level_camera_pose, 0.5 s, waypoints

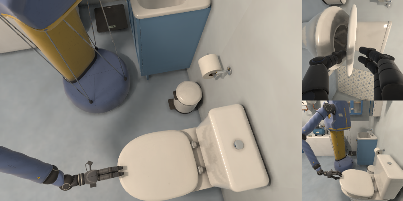R -167 1238 30, 94 27 20, 26 -96 5, 34, tips 0 -29 176, 15 27 178, -15 28 178. Camera 1791, 1 94 33, 100 -1 0
R458810257594527520526404505034t500500500i500500500m500500500

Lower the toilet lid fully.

R453825257596521520521402504033t500501500
